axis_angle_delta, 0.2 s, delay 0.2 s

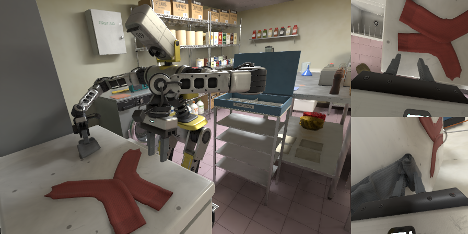R 498 -127 884, 20 78 -59, 15 57 81, 22. L 442 349 983, 18 1 -98, 2 -100 -1, 45. Base. Camera 717 721 1266, -66 -67 -34, -70 71 -6

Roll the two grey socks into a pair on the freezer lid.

right position: 0.0 0.2 0.9; gripper: 3.0
left position: 0.0 0.0 0.0
base: 0.0 0.0 0.0
